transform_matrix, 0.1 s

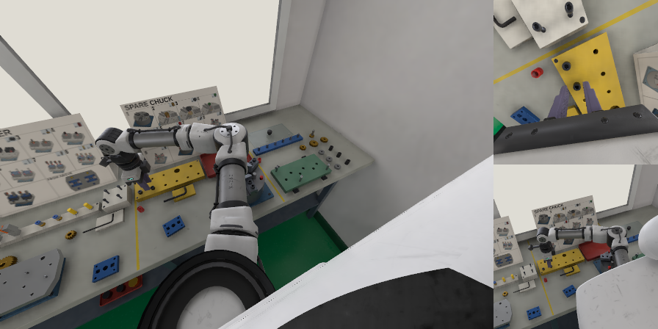R 756 162 914, 0 0 -100, 98 -20 0, 28. Base. Head -26 49. Camera 240 -34 1462, 60 -29 -75, -44 -90 0
matrix: 0.196 0.981 0.000 0.756 0.981 -0.196 0.000 0.162 0.000 0.000 -1.000 0.914; gripper: 0.028
base: 0.000 0.000 0.000
head: -0.450 0.848

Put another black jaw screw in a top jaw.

matrix: 0.196 0.981 0.001 0.757 0.981 -0.196 0.000 0.161 0.000 0.001 -1.000 0.906; gripper: 0.031
